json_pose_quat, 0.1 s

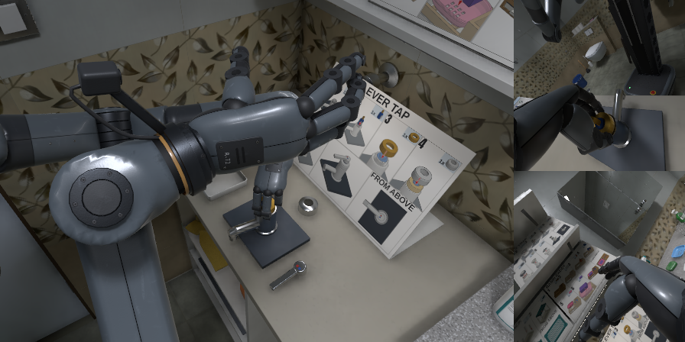R 537 76 579, 57 82 7, 82 -57 2, 96, tips 17 -13 122, 29 106 123, 6 107 125, -18 107 121. L 574 286 102, 1 -1 -100, 48 88 -1, 37, tips 20 -19 123, 26 -73 124, 6 -72 125, -14 -42 56. Camera 409 -247 780, 18 67 -72, 96 -26 0
{"right": {"position": [0.537, 0.076, 0.579], "rotation": [0.333, -0.600, -0.322, -0.652], "gripper": 0.096, "thumb": [0.017, -0.013, 0.122], "index": [0.029, 0.106, 0.123], "middle": [0.006, 0.107, 0.125], "ring": [-0.018, 0.107, 0.121]}, "left": {"position": [0.574, 0.286, 0.102], "rotation": [0.007, 0.250, 0.968, -0.005], "gripper": 0.037, "thumb": [0.020, -0.019, 0.123], "index": [0.026, -0.073, 0.124], "middle": [0.006, -0.072, 0.125], "ring": [-0.014, -0.042, 0.056]}}

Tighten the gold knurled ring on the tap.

{"right": {"position": [0.536, 0.075, 0.579], "rotation": [0.333, -0.600, -0.322, -0.653]}, "left": {"position": [0.573, 0.285, 0.104], "rotation": [0.006, 0.253, 0.967, -0.005], "gripper": 0.036, "thumb": [0.020, -0.018, 0.123], "index": [0.026, -0.074, 0.124], "ring": [-0.013, -0.042, 0.056]}}
